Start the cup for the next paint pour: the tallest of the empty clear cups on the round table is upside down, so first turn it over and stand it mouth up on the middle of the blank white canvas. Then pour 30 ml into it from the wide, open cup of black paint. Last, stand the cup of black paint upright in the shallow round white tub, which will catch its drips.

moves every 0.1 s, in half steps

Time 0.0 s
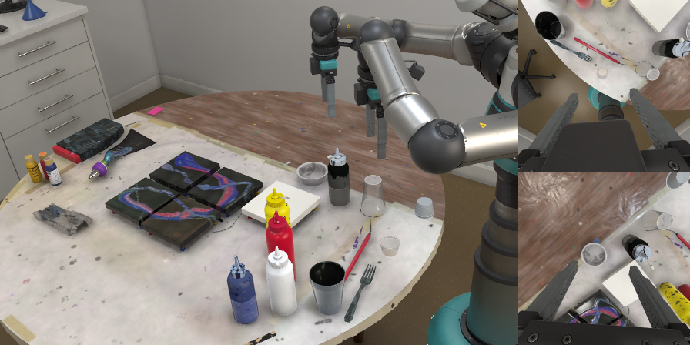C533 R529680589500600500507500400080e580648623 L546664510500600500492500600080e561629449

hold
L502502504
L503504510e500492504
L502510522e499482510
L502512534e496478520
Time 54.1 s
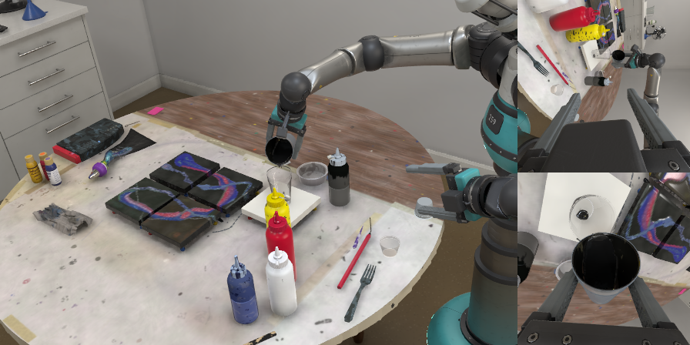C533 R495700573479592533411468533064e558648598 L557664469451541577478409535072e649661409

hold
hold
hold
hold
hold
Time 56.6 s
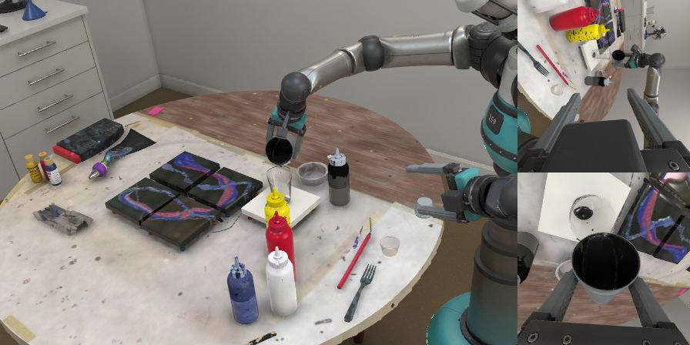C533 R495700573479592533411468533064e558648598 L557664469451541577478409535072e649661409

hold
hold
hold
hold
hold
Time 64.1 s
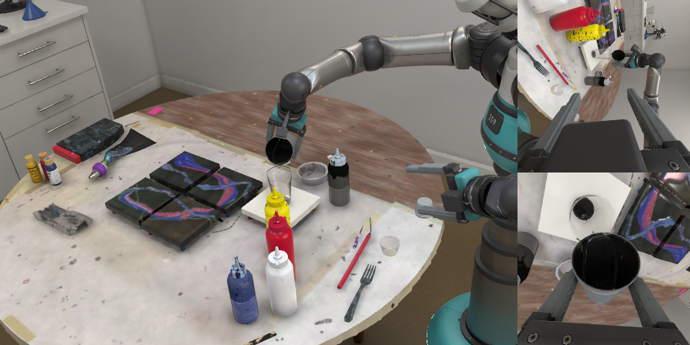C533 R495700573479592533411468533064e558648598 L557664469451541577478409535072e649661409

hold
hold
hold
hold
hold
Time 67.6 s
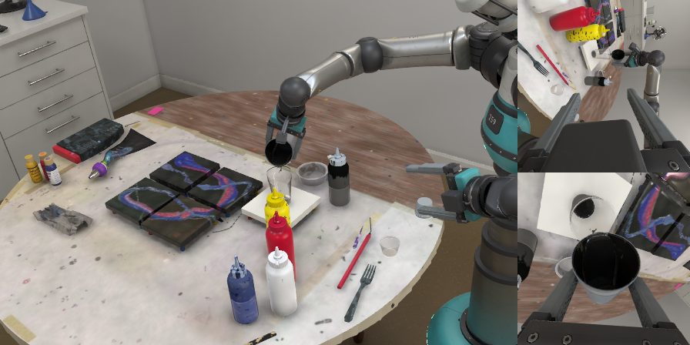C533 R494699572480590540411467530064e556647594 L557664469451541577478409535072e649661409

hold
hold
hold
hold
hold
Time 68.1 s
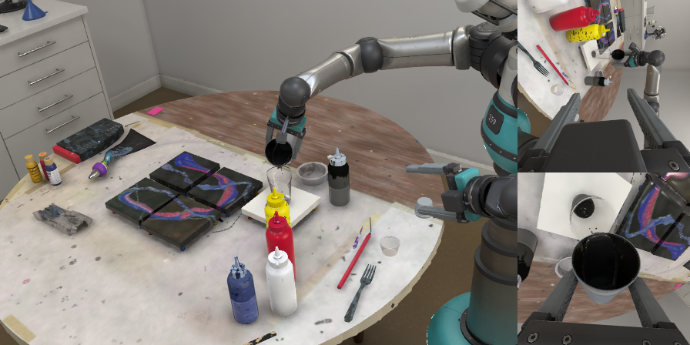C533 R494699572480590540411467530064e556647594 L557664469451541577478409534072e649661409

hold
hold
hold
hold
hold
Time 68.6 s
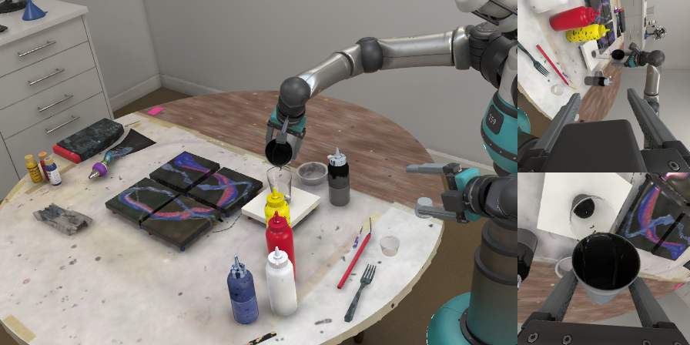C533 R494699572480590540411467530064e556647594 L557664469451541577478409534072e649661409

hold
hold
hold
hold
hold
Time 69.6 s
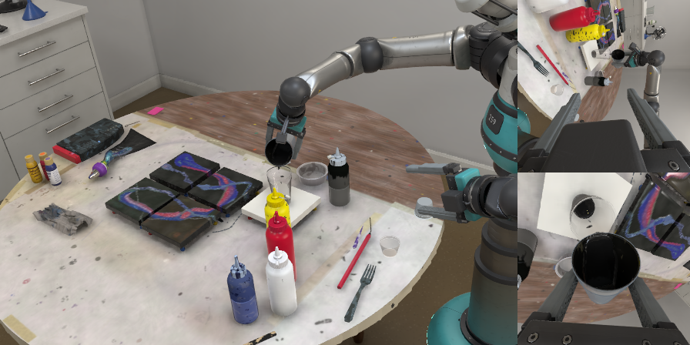C533 R494699572480590540411467530064e556647594 L557664469451541577478409535072e649661409

hold
hold
hold
hold
hold
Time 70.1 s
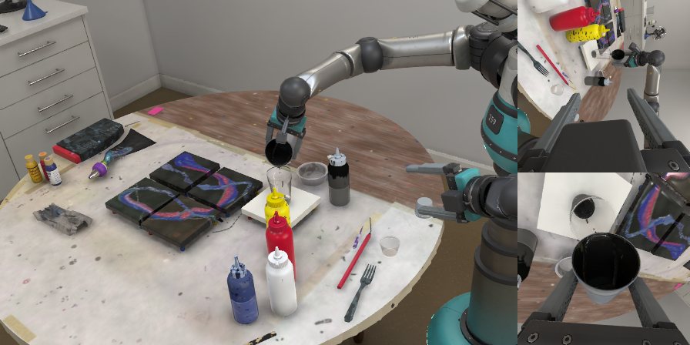C533 R494699572480590540411467530064e556647594 L557664469451541577478409535072e649661409

hold
hold
hold
hold
hold
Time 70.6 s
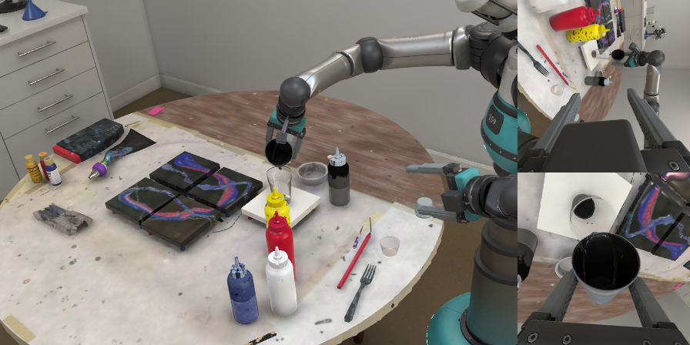C533 R494699572480590540411467530064e556647594 L557664469451541577478409535072e649661409

hold
hold
hold
hold
hold
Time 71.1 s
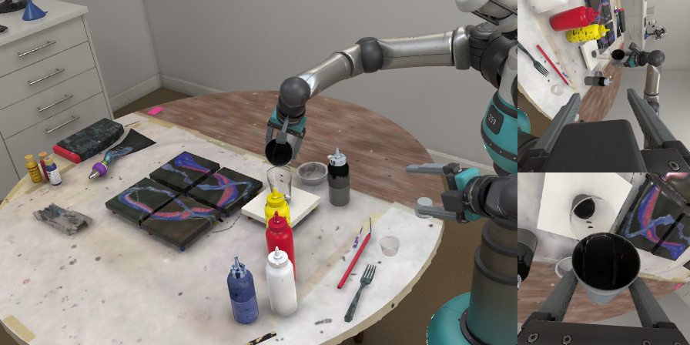C533 R494699572480590540411467530064e556647594 L557664469451541577478409534072e649661409

hold
hold
hold
hold
hold
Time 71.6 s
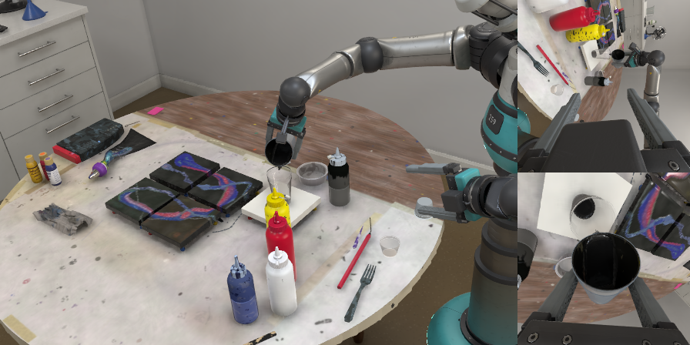C533 R494699572480590540411467530064e556647594 L557664469451541577478409535072e649661409

hold
hold
hold
hold
hold
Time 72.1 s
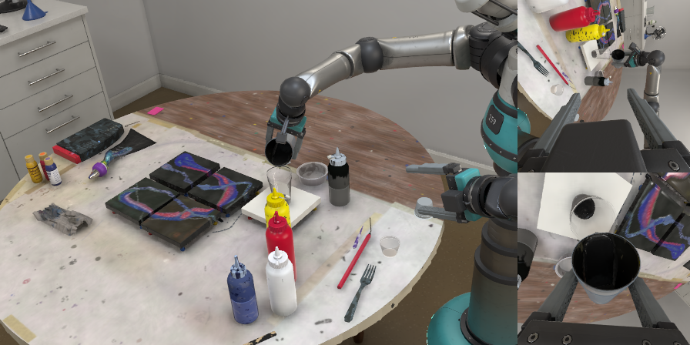C533 R494699572480590540411467530064e556647594 L557664469451541577478409535072e649661409

hold
hold
hold
hold
hold
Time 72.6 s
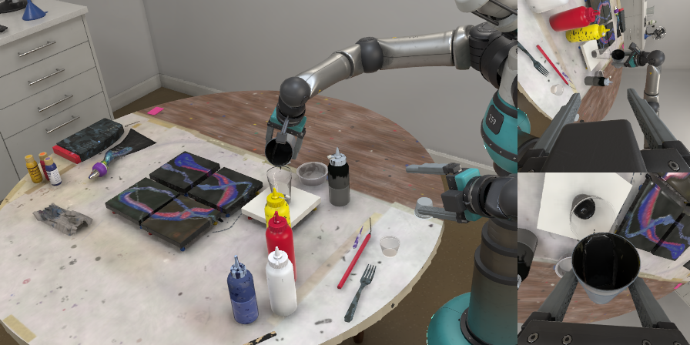C533 R494699572480590540411467530064e556647594 L557664469451541577478409535072e649661409

hold
hold
hold
hold
hold
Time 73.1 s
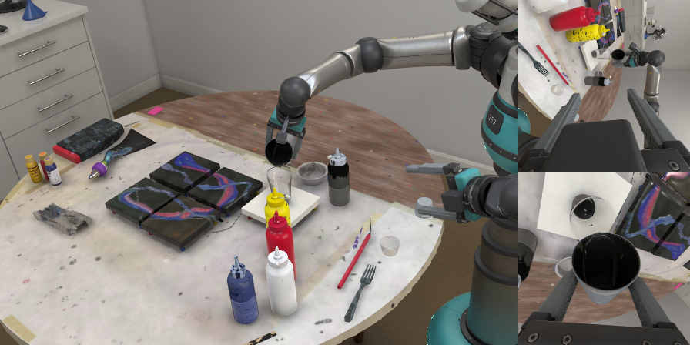C533 R494699572480590540411467530064e556647594 L557664469451541577478409535072e649661409

hold
hold
hold
hold
hold
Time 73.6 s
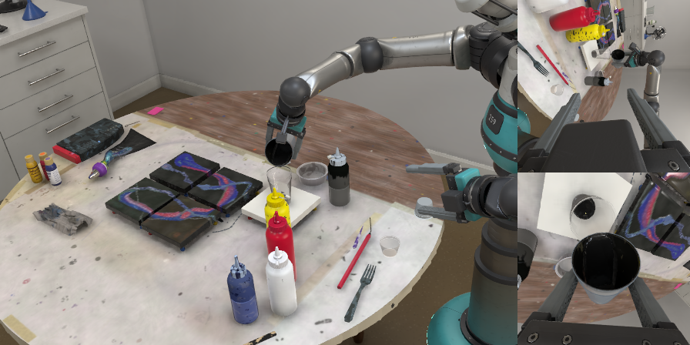C533 R494699572480590540411467530064e556647594 L557664469451541577478409535072e649661409

hold
hold
hold
hold
hold
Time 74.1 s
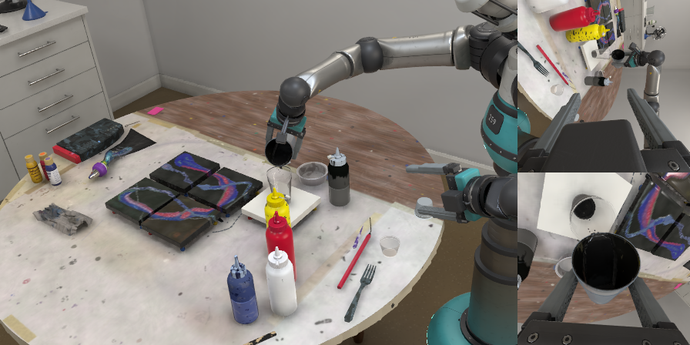C533 R494699572480590540411467530064e556647594 L557664469451541577478409535072e649661409

hold
hold
hold
hold
hold
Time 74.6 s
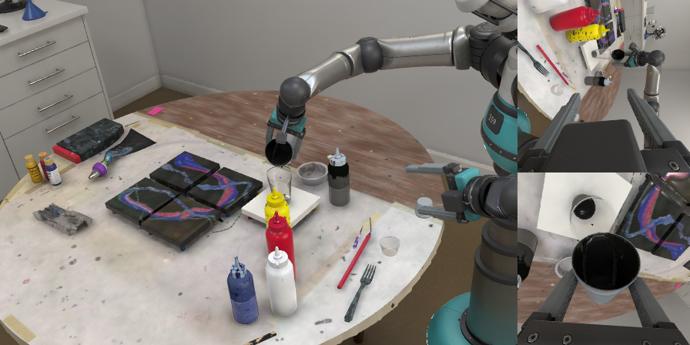C533 R494699572480590540411467530064e556647594 L557664469451541577478409535072e649661409

hold
hold
hold
hold
hold
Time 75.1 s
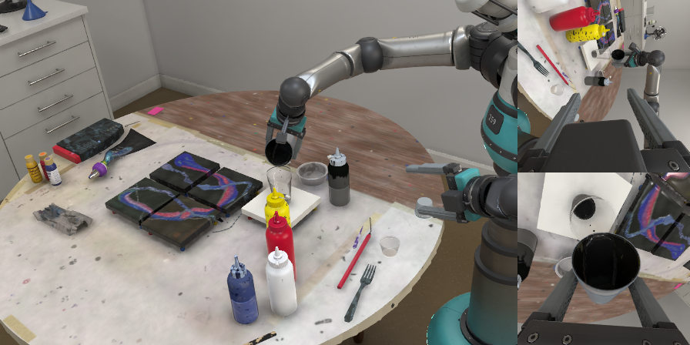C533 R494699572480590540411467530064e556647594 L557664469451541577478409535072e649661409

hold
hold
hold
hold
hold
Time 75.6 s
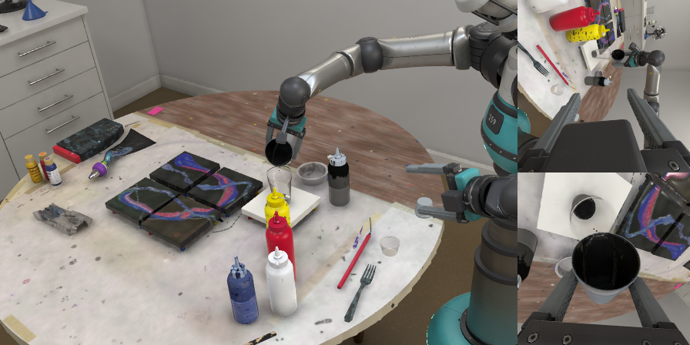C533 R494699572480590540411467530064e556647594 L557664469451541577478409535072e649661409

hold
hold
hold
hold
hold
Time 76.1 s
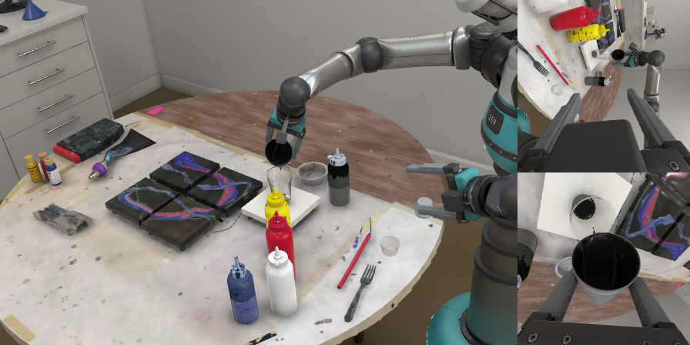C533 R494699572480590540411467530064e556647594 L557664469451541577478409535072e649661409

hold
hold
hold
hold
hold
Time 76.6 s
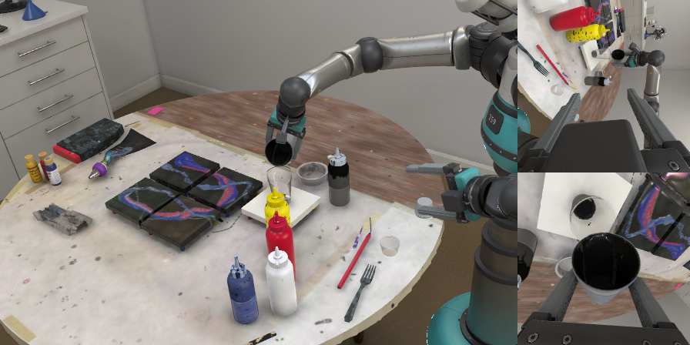C533 R494699572480590540411467530064e556647594 L557664469451541577478409535072e649661409

hold
hold
hold
hold
hold
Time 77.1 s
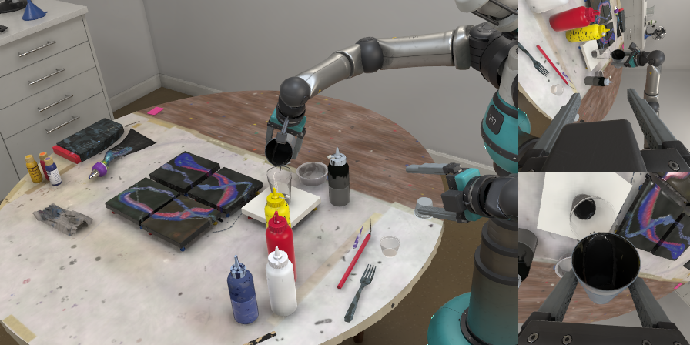C533 R494699572480590540411467530064e556647594 L557664469451541577478409535072e649661409

hold
hold
hold
hold
hold
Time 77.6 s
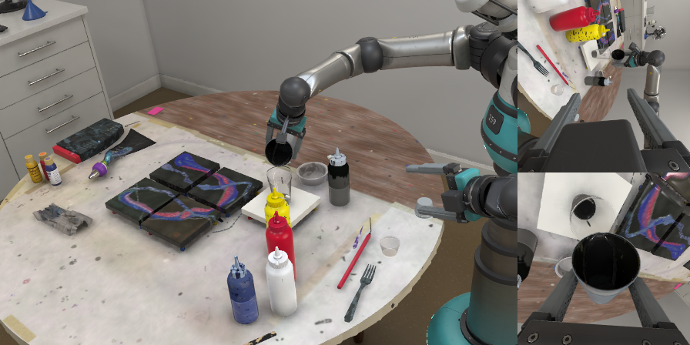C533 R494699572480590540411467530064e556647594 L557664469451541577478409535072e649661409

hold
hold
hold
hold
hold
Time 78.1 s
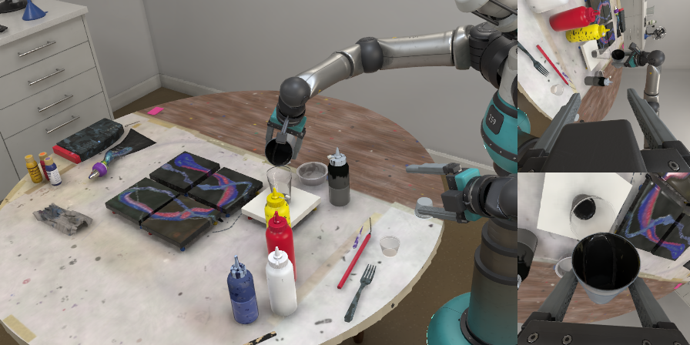C533 R494699572480590540411467530064e556647594 L557664469451541577478409535072e649661409

hold
hold
hold
hold
hold
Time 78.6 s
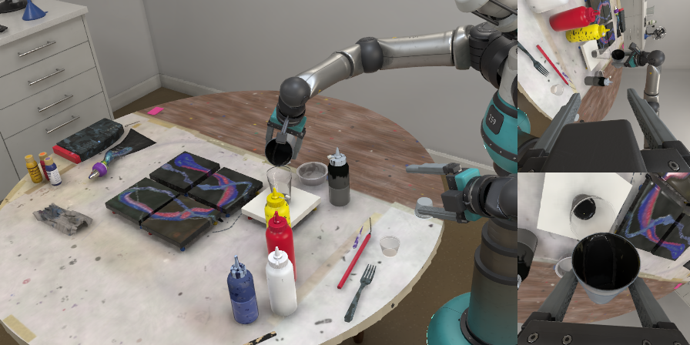C533 R494699572480590540411467530064e556647594 L557664469451541577478409535072e649661409

hold
hold
hold
hold
hold
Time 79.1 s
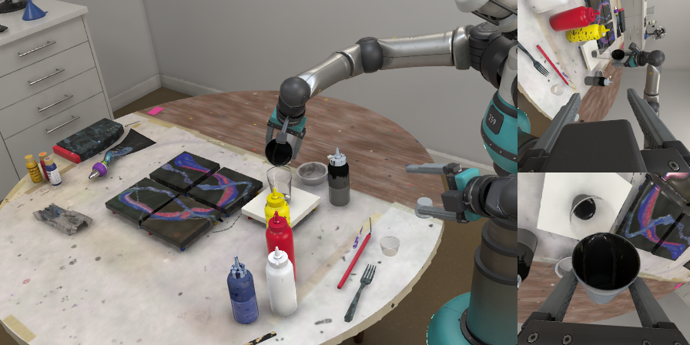C533 R494699572480590540411467530064e556647594 L557664469451541577478409535072e649661409

hold
hold
hold
hold
hold
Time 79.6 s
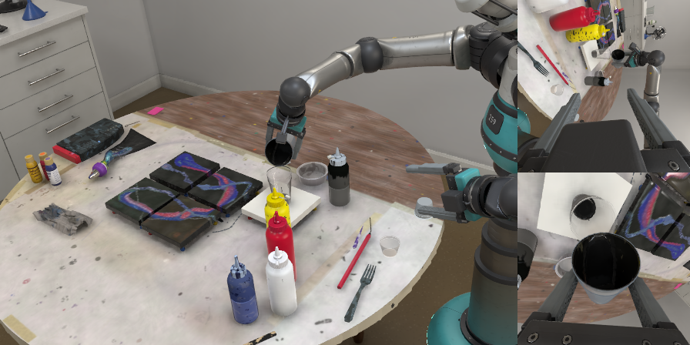C533 R494699572480590540411467530064e556647594 L557664469451541577478409535072e649661409

hold
hold
hold
hold
hold
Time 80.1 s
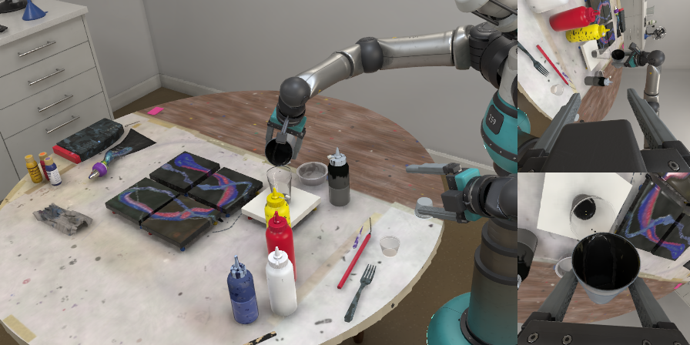C533 R494699572480590540411467530064e556647594 L557664469451541577478409535072e649661409

hold
hold
hold
hold
hold
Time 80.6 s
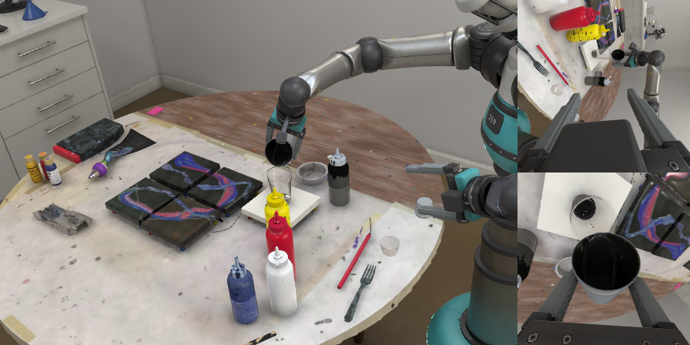C533 R494699572480590540411467530064e556647594 L557664469451541577478409535072e649661409

hold
hold
hold
hold
hold
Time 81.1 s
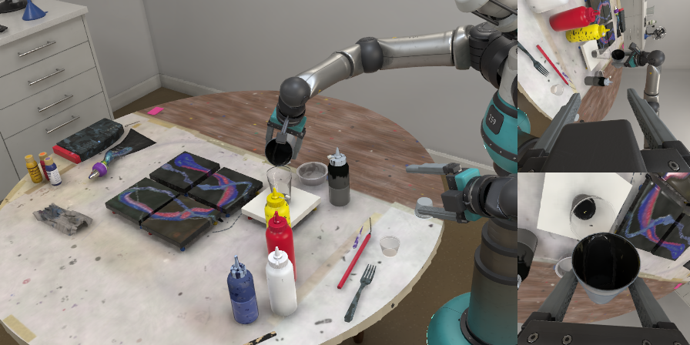C533 R494699572480590540411467530064e556647594 L557664469451541577478409535072e649661409

hold
hold
hold
hold
hold
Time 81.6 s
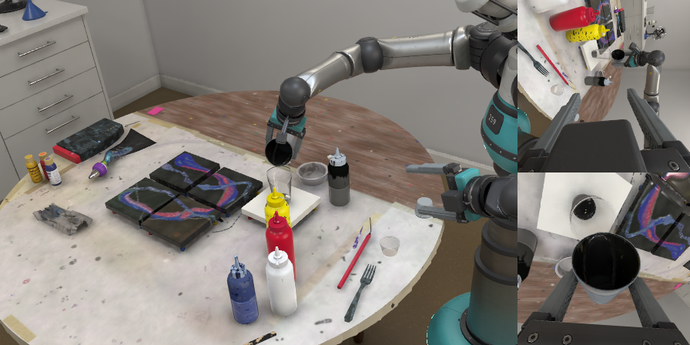C533 R494699572480590540411467530064e556647594 L557664469451541577478409535072e649661409

hold
hold
hold
hold
R500498498502500500500
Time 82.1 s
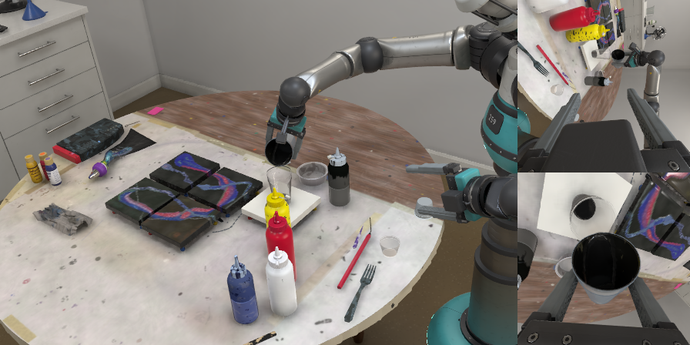C533 R494699572480590540411467530064e556647594 L557664469451541577478409535072e649661409

R500498498504500498500
R500496500504500498500
R500496500506500499500
hold
R500498500504500498500
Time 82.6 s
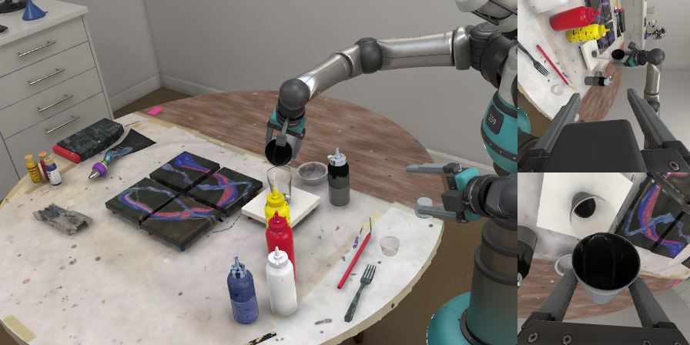C533 R494698571481588543410466529064e555647592 L557664469451541577478409534072e649661409

hold
hold
hold
hold
hold
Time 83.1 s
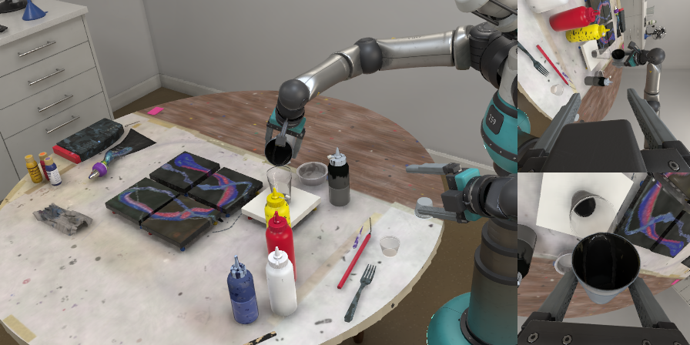C533 R494698572481588544410466529064e555647591 L557664469451541577478409535072e649661409

hold
hold
hold
hold
hold
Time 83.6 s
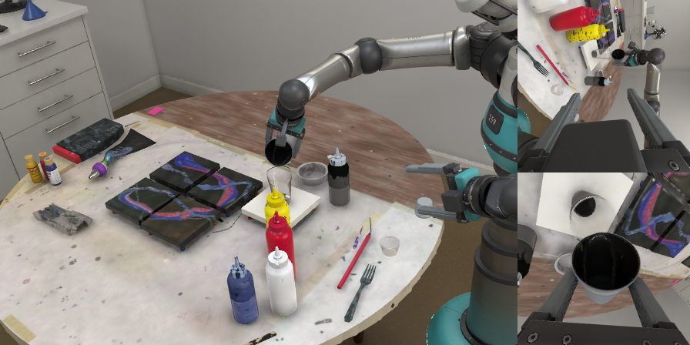C533 R494698572481588544410467529064e555647591 L557664469451541577478409535072e649661409

hold
hold
hold
hold
hold
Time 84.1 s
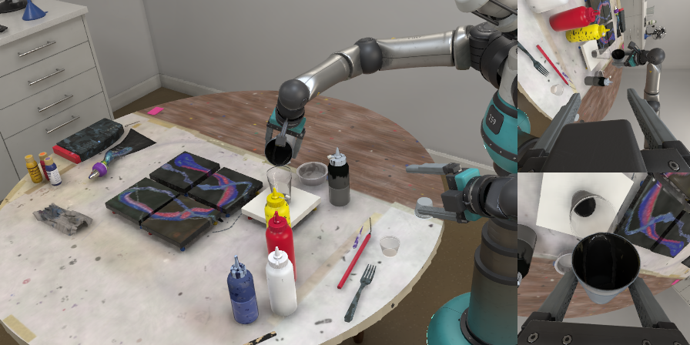C533 R494698572481588544410467529064e555647591 L557664469451541577478409535072e649661409

hold
hold
hold
hold
hold
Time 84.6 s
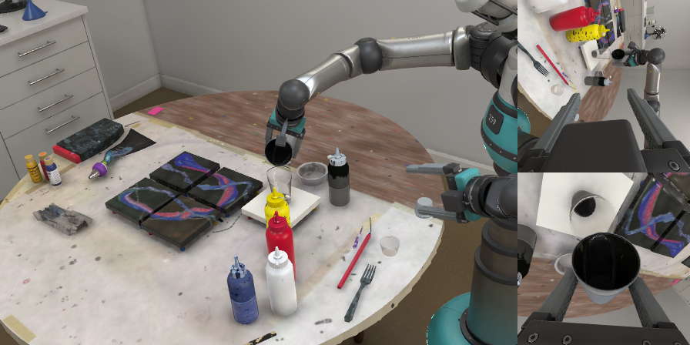C533 R494698572481588544410467529064e555647591 L557664469451541577478409535072e649661409

hold
hold
hold
hold
hold
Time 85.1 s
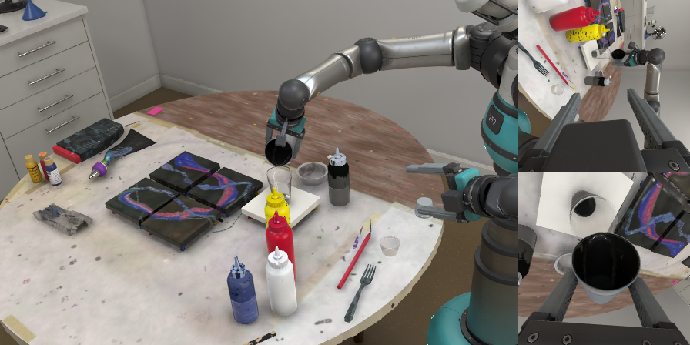C533 R494698572481588544410467529064e555647591 L557664469451541577478409535072e649661409

hold
hold
hold
hold
hold
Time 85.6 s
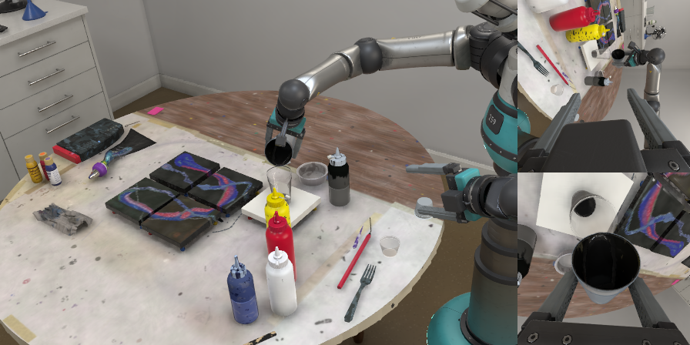C533 R494698572481588544410467529064e555647591 L557664469451541577478409535072e649661409

hold
hold
hold
hold
hold
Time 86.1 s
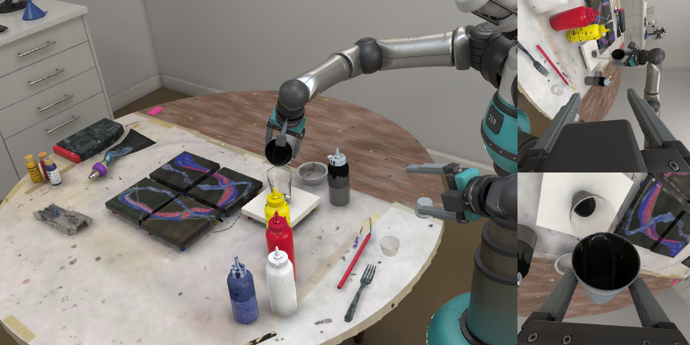C533 R494698572481588544410467529064e555647591 L557664469451541577478409535072e649661409

hold
hold
hold
hold
hold
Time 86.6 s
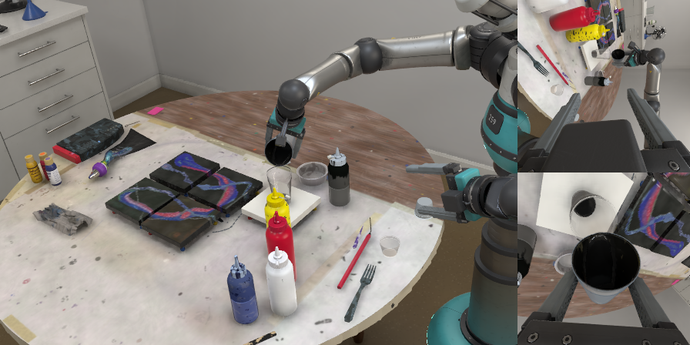C533 R494698572481588544410467529064e555647591 L557664469451541577478409535072e649661409

hold
hold
hold
hold
hold
